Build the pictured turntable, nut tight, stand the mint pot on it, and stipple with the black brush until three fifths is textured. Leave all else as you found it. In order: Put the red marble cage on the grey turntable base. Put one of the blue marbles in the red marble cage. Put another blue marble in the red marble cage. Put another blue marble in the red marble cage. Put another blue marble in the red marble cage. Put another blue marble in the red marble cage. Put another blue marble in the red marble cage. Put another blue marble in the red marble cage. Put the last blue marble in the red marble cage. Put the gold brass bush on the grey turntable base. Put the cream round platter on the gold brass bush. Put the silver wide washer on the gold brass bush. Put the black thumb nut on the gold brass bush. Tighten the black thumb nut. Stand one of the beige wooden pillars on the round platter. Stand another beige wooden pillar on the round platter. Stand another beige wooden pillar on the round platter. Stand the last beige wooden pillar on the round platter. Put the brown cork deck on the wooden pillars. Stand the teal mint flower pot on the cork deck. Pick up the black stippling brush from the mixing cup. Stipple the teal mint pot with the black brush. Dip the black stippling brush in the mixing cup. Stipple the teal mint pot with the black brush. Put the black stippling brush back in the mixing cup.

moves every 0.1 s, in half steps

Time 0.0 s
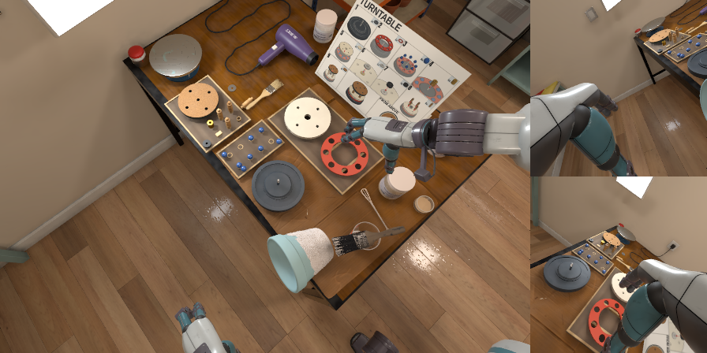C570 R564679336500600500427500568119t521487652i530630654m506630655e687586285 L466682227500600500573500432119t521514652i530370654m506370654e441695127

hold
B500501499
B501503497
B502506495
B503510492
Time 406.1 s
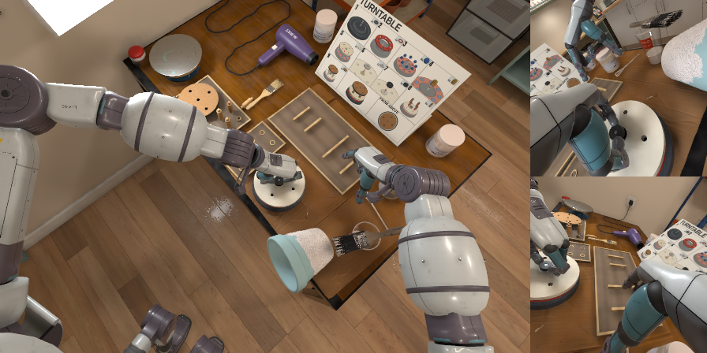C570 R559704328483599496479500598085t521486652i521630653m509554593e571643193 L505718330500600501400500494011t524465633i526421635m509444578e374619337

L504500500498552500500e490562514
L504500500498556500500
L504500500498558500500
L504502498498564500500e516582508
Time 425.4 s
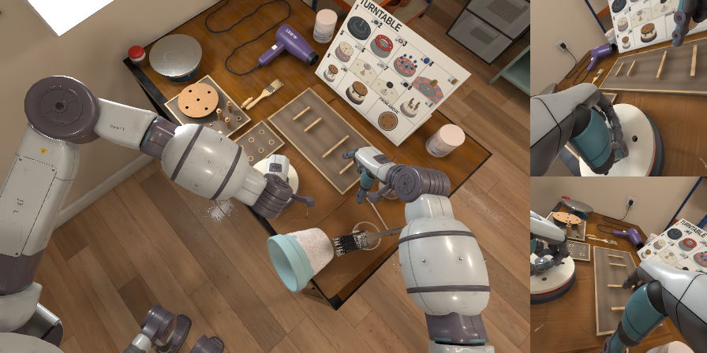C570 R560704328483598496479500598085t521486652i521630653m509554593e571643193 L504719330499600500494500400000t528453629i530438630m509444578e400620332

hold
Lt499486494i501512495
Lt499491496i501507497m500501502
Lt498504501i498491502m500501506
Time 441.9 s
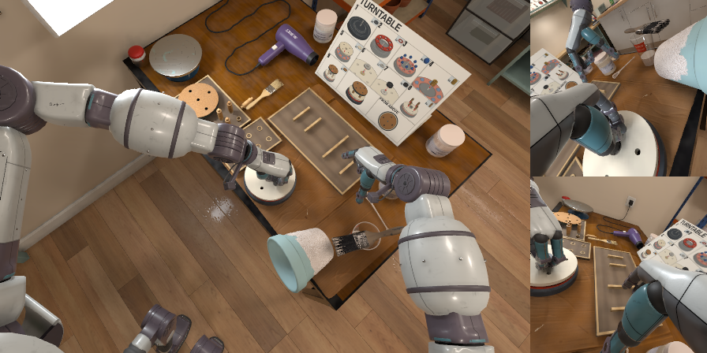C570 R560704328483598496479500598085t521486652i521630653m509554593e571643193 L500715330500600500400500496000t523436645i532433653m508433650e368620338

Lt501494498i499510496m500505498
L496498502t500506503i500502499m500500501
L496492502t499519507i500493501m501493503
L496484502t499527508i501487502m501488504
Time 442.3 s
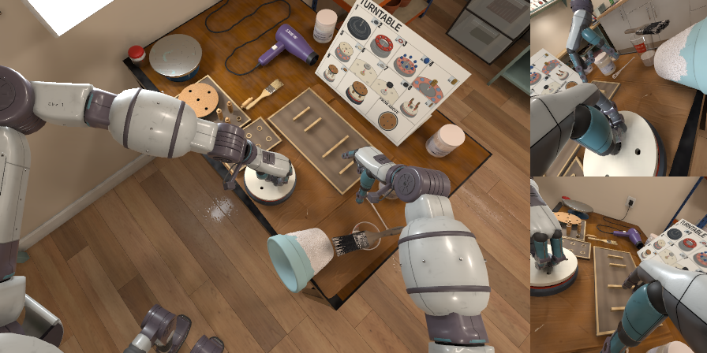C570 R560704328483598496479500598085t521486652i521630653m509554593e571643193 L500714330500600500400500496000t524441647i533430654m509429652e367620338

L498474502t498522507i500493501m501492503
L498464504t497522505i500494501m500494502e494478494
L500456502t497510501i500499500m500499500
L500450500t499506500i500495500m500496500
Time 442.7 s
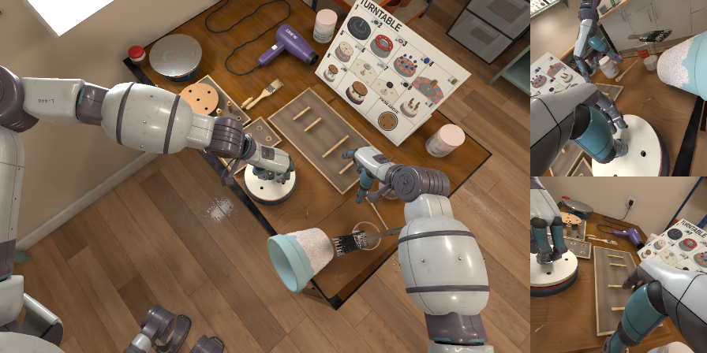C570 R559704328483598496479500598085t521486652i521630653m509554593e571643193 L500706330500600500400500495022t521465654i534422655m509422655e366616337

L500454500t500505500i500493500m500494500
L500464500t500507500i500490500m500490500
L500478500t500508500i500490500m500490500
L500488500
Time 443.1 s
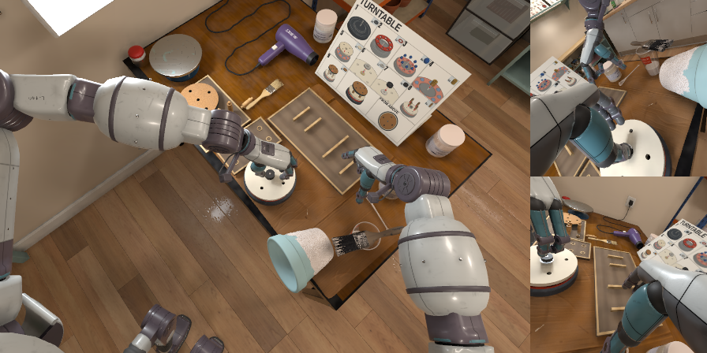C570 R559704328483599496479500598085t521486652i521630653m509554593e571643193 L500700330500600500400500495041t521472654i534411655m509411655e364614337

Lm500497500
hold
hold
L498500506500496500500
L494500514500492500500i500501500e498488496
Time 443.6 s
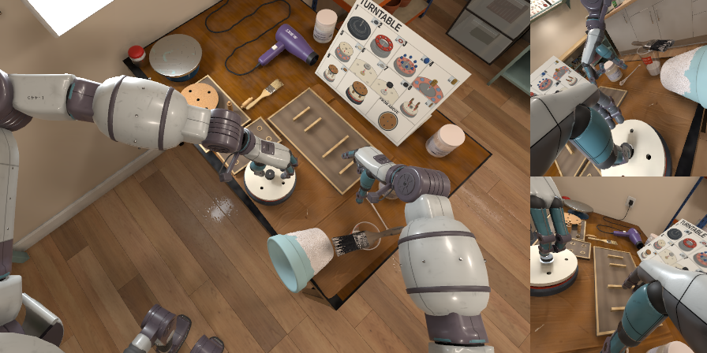C570 R560704328483598496479500598085t521486652i521630653m509554593e571643193 L499700331500600500400500493044t521474653i534409655m509409655e364614336

L489498524500486500500
L485496530500482500500t501499500m500501500
L481496538500478500500e478502501
L479496545500474500500e474514505
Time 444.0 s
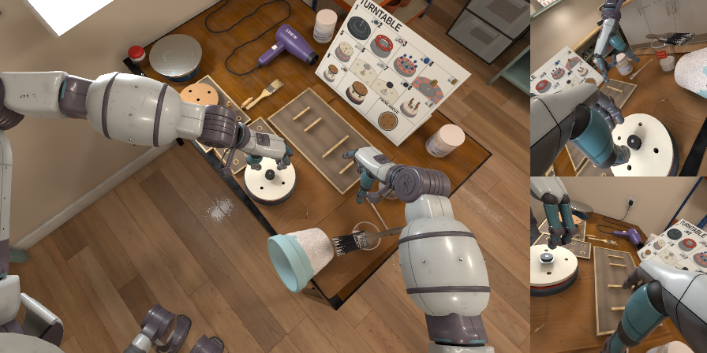C570 R559704328483598496479500598085t521486652i521630653m509554593e571643193 L496699337500600499402500480043t521474653i534410655m509410655e361612336

L475496551500470500500t500499500i500501500m500501500
L475496553502468500500m500501500
L473498553502466500500i500501500
L473496553502466500500t500499500i500501500m500501500
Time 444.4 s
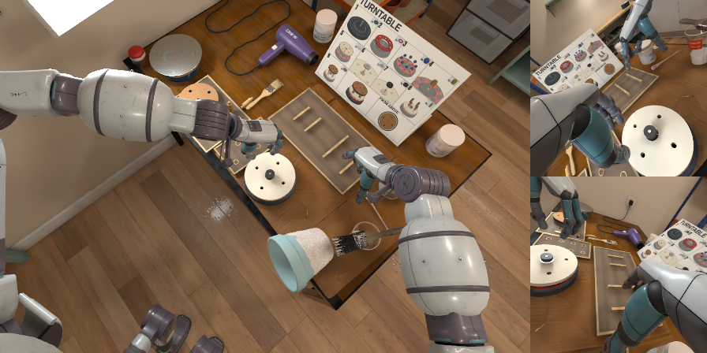C570 R559704328483598496479500598085t521486652i521630653m509554593e571643193 L492698346500600500408500462041t522473653i534411654m509411655e357612336

L473494553500468500500t500496499i500501500m500502499e482508500
L475496553500468502500t500498500i500501500m500501500e482520504
L473498555500468502500t500497500i500501500m500502500
L473496557502468500500t499500500m500501500
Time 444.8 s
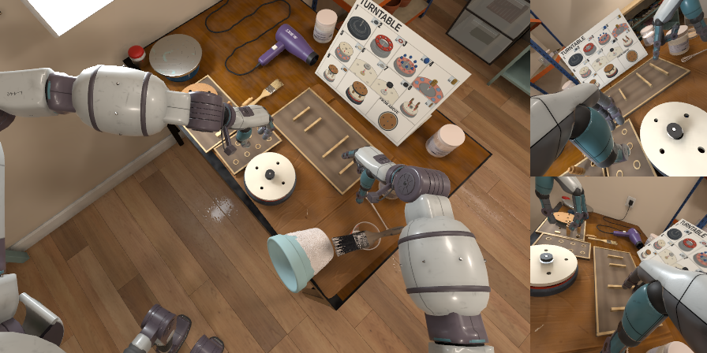C570 R559704328483599496479500598085t521486652i521630653m509554593e571643193 L487698357500600499419499442037t522471653i534412654m509413654e353615336

L473498555502468500500t500497500i500502500
L471502555502468502500t499500500i500501500
L471502557500468502500t500501500i500501500
L471504557500468500500t500501500i500501500m500501500e500494498
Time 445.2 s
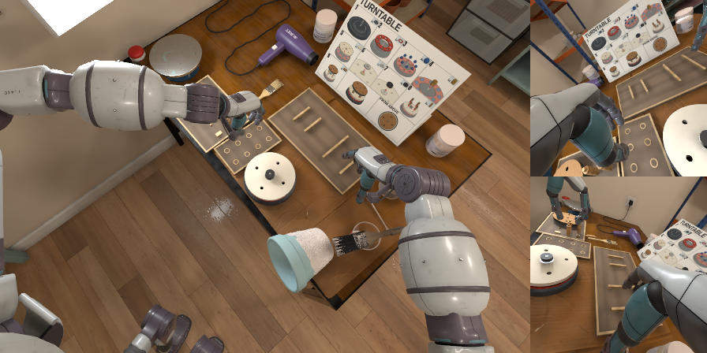C570 R559704328483599496479500598085t521486652i521630653m509554593e571643193 L481697369500600499434499425035t521469653i534414654m509413654e351616336

L471504557502466500500
L469504557502466500500t500499500
L467506559502468502500t500497500
L465508561500468502500t501493499i500503500m500502500
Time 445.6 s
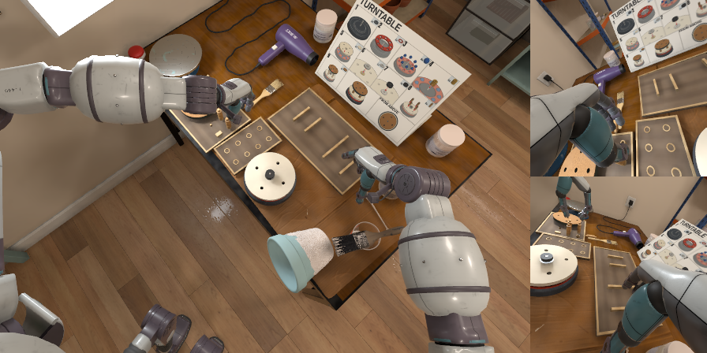C570 R560704328483599496479500598085t521486652i521630653m509554593e571643193 L475698380500600499453500412034t521469653i534415654m509414654e351616336

L465510559500468502500t500499500i500501500m500500501e506502502
L467510559502468500500t500495499i500503500m500503500
L467508559502468500500t500503500i500499500m500501500
L467508559502468502500t500501500i500499500e514502502
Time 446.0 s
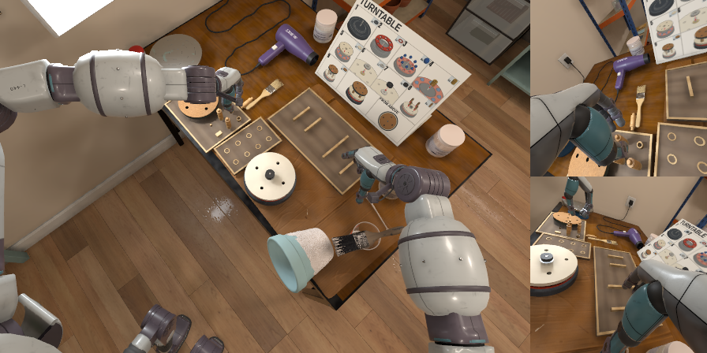C570 R559704328483599496479500598085t521486652i521630653m509554593e571643193 L467700394501600499477499403029t522466653i534416654m509417654e352617337

L471512555502470502500t500503501i500499500
L477520545502476502500
L485532526500484500500i500501500
L492538512
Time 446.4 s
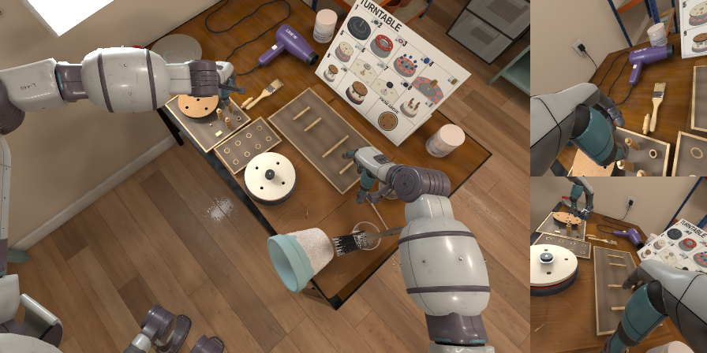C570 R560704328483599496479500598085t521486652i521630653m509554593e571643193 L463705402500600499492499400031t521468653i534416654m509416654e355619338

L498534502e508508502
L502522500
L502510500
hold
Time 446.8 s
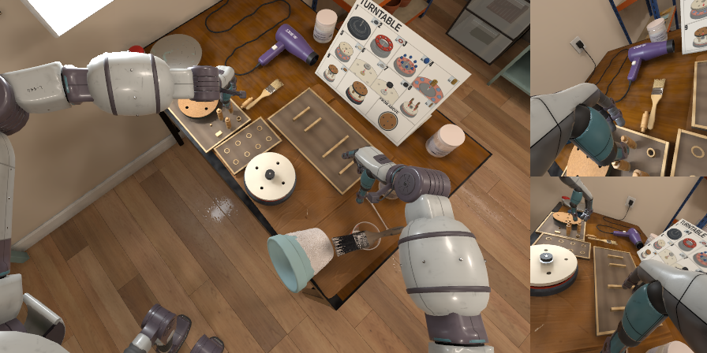C570 R560704328483599496479500598085t521486652i521630653m509554593e571643192 L463709402500600500492500400031t521468654i534417654m509416654e356620338

hold
hold
hold
L500504500
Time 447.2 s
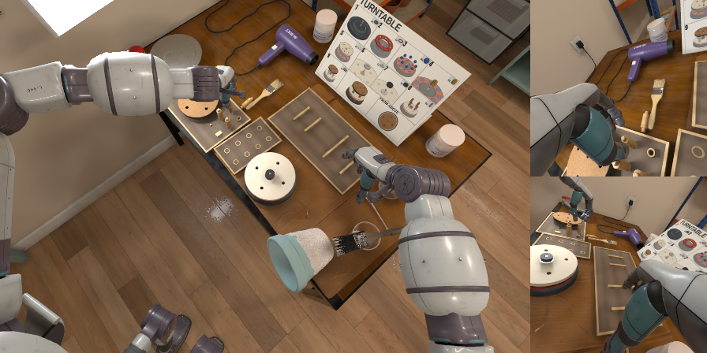C570 R559704328483599496479500598085t521486652i521630653m509554593e571643193 L463709402500600500492500400031t521468654i534417654m509416654e356620338

L500508500
L500514500
L500518500t500499500
L500522500
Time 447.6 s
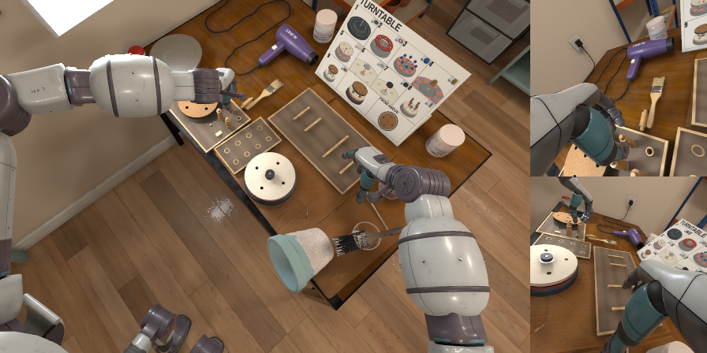C570 R559704328483599496479500598085t521486652i521630653m509554593e571643193 L463712402500600500492500400031t521468654i534417654m509416654e356622338

L500526500
L500528500
L500528500
L500522500
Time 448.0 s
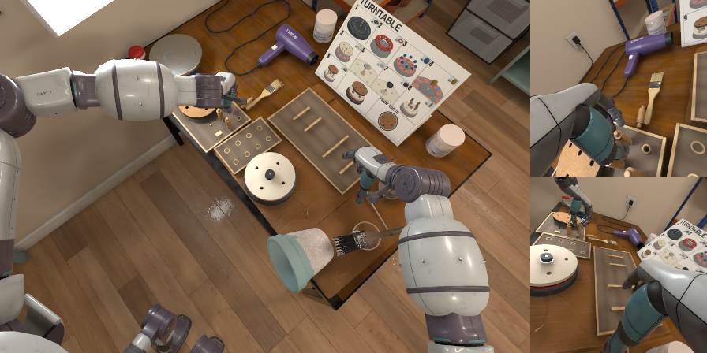C570 R559704328483599496479500598085t521486652i521630653m509554593e571643193 L463718402500600500492500400030t521467654i534417654m509416654e357625339

L498518500
L498512500
L500510500
hold
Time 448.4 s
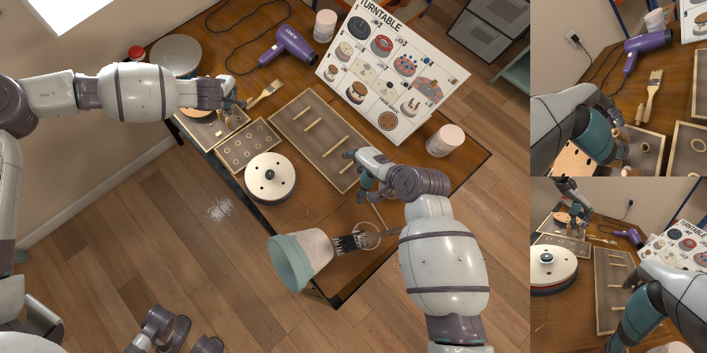C570 R559704328483599496479500598085t521486652i521630653m509554593e571643193 L463720402500600500492500400030t521467654i534417654m509416654e357626339

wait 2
Lt500497500i500501500m500502500
Lt500494500i500504500m500505500
hold
Lt500495500i500505500m500505500
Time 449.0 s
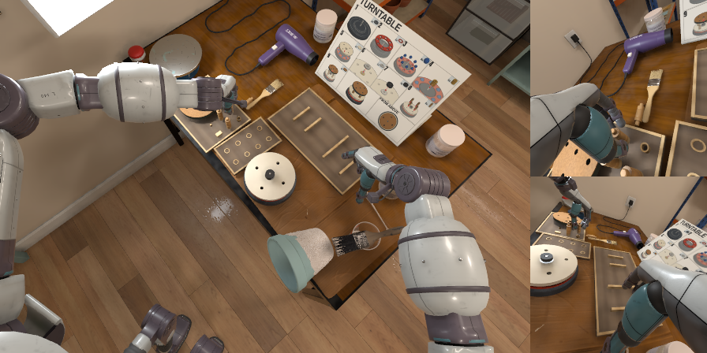C570 R559704328483599496479500598085t521486652i521630653m509554593e571643193 L463720402500600500492500400022t522463654i534419654m509420654e357627339

Lt500495500i500505500m500505500
Lt500495500i500505500m500505500
Lt500495500i500505500m500505500
Lt500495500i500505500m500505500
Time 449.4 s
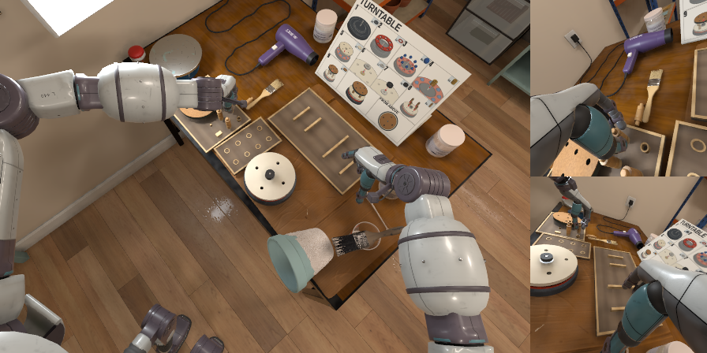C570 R559704328483598496479500598085t521486652i521630653m509554593e571643193 L463720402500600500492500400012t522458654i534424655m509425655e357627339

Lt499500500i500505500m500500499
Li500505500m500499499
Lt500497499i500501500m500502499
Lt501491497i500501499m500505499
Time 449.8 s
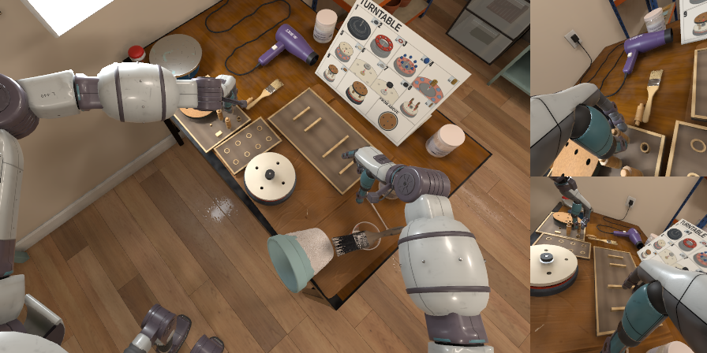C570 R559704328483598496479500598085t521486652i521630653m509554593e571643193 L463720402500600500492500400010t521458654i534430655m509425654e357627339

Lt501487496i499502498m499507498
Lt501487496i499504498
L500498500t501489497e504490498
L500496500
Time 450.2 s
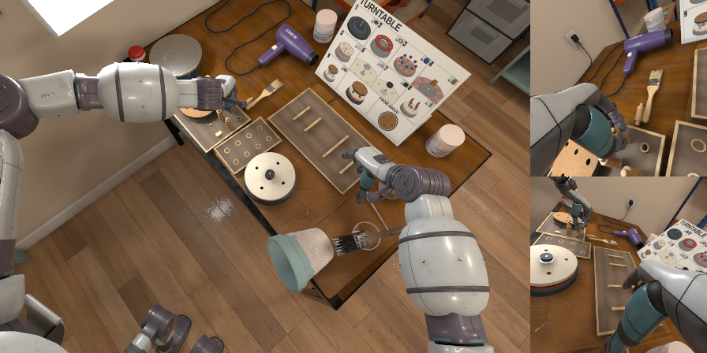C570 R559704328483599496479500598085t521486652i521630653m509554593e571643193 L463720402500600500492500400006t522455653i534429654m508426655e357626339

L500494500m500507498
L500492500
L500488502t500489497i499505499
L500484500m500507497
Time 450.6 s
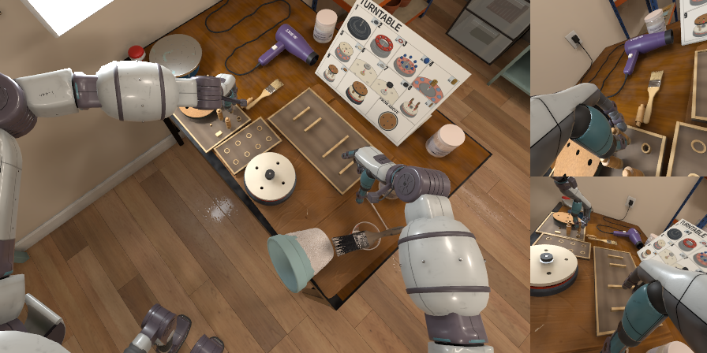C570 R560704328483599496479500598085t521486652i521630653m509554593e571644193 L463719402500600500492500400006t522455653i534429654m509427655e357625339

L500482500
L500482500t500488496
L500480500
L502476500t500487496
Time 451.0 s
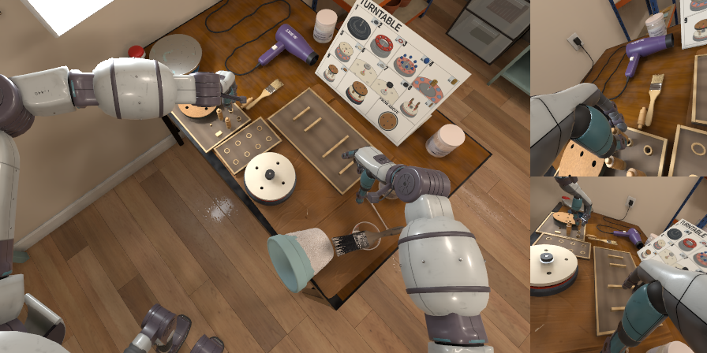C570 R560704328483598496479500598085t521486652i521630653m509554593e571644192 L463715402500600500492500400006t522455653i534430654m509427655e356623339

L502466498i499505498m500508497
L500454498e496474494
L502440494
L506424490500502500500t500486496m499508496
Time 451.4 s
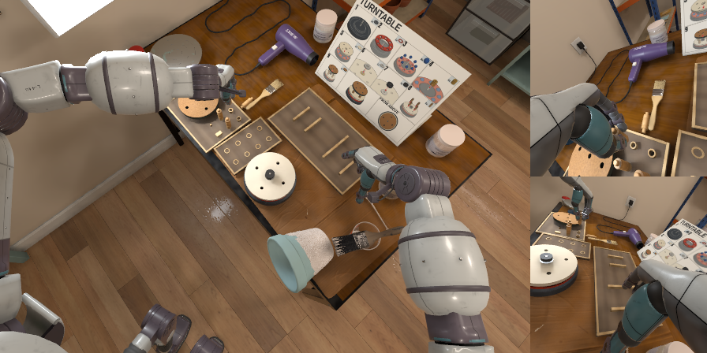C570 R559704328483598496479500598085t521486652i521630653m509554593e571643193 L463706402500600500492500400006t522455653i534430654m509427655e355619338

L515434472500504502500
L531454449500508500500m499509496e506470492
L544480429500512500500
L550494421500514500500
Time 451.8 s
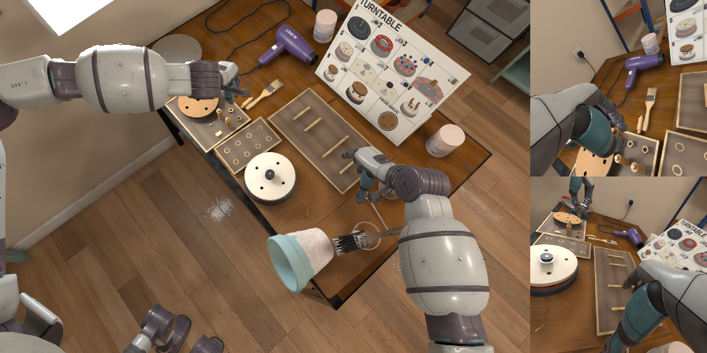C570 R559704328483598496479500598085t521486652i521630653m509554593e571643193 L468696393500600500487500401006t522455653i534430654m509427655e355614336

L550500419500514502500e524486497
L550500419500514500500
L548498419498514500500e528484495
L548502417498514500500
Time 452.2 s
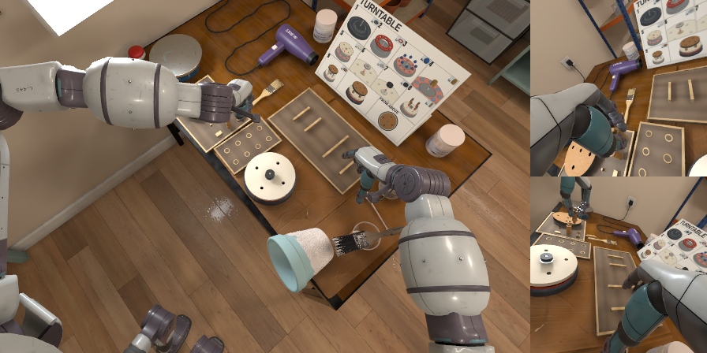C570 R559704328483598496479500598085t521486652i521630653m509554593e571643193 L478696376500600500477500403006t522455653i534430654m509427655e361611336

L550500417498514500500
L550498417498514500500e536488495
L550496417498514500500
L550496417500514500500e542484493
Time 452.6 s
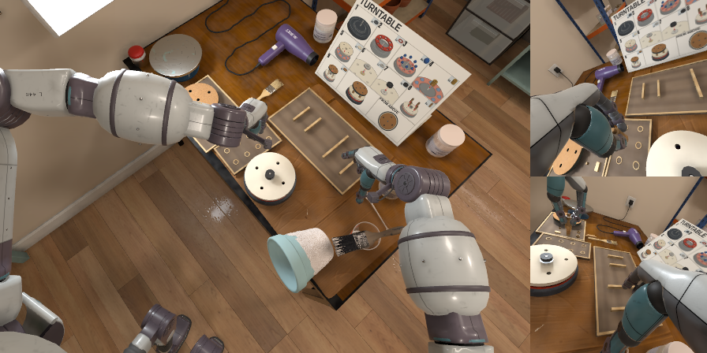C570 R559704328483598496479500598085t521486652i521630653m509554593e571643193 L487696362500600500469500405006t522455653i534430654m509427655e368609335

L550500417500514500500
L552500415500514500500e548490493
L552502417498514500500
L550500417498514500500e550490489
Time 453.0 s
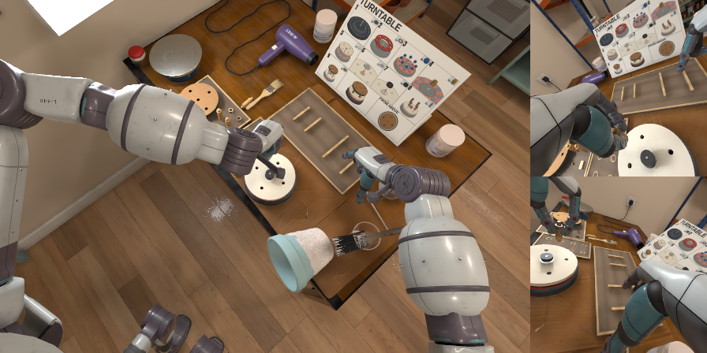C570 R559704328483598496479500598085t521486652i521630653m509554593e571643193 L499695342500600500459500409006t522455653i534430654m509427655e377607333

L544510427498512500500
L541522441500508500500
L533536459
L521544475500502498500e534518499
